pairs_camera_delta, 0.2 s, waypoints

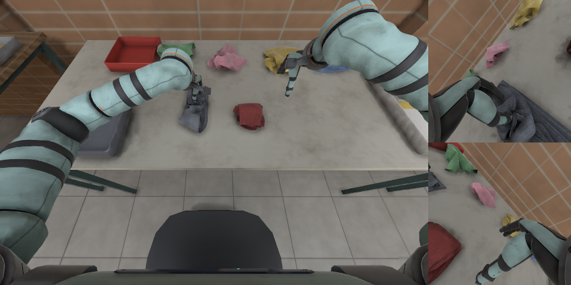R 219 -191 450, 0 46 89, 0 -89 46, 81, tips 13 -10 103, 18 89 104, 3 90 105. L -64 -177 546, 0 45 89, -17 88 -45, 30, tips 12 -18 104, 17 -61 105, 3 -61 105. Base. Head 0 49. Camera 445, 0 -45 -89

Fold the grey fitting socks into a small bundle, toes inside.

R: position x=+0 y=+0 z=+0 thumb thumb_x=+0 thumb_y=+0 thumb_z=+0 index index_x=+0 index_y=+0 index_z=+0 middle middle_x=+0 middle_y=+0 middle_z=+0 | L: position x=+0 y=-9 z=-3 rotation rx=+0.1 ry=+0.0 rz=+0.0 grip=+1 thumb thumb_x=+0 thumb_y=+0 thumb_z=+0 index index_x=+0 index_y=+0 index_z=+0 middle middle_x=+0 middle_y=+1 middle_z=+0 | base forward=+0 left=+0 turn_left=+0.0
